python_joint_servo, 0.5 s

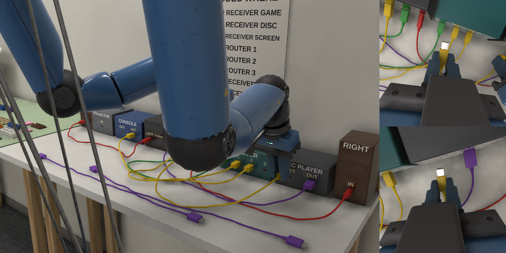R joints -8 6 92 -4 -78 13, 546 -164 58, 34 -3 -94, -7 -100 0, 15. L joints -32 13 97 -13 -94 36, 521 3 134, 34 5 -94, 13 -99 -1, 15. Torso joints 682. Base. Camera -247 -496 426, 76 58 -29, 61 -79 0
right.servo_j([-0.147, 0.104, 1.603, -0.077, -1.370, 0.224])
right.gripper.move(0.015)
left.servo_j([-0.551, 0.224, 1.688, -0.225, -1.638, 0.630])
left.gripper.move(0.015)
torso.move(0.682)
base.move(0.000, 0.000, 0.000)

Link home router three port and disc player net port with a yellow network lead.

right.servo_j([-0.127, 0.117, 1.524, -0.045, -1.289, 0.134])
right.gripper.move(0.000)
left.servo_j([-0.574, 0.254, 1.593, -0.186, -1.549, 0.541])
left.gripper.move(0.000)
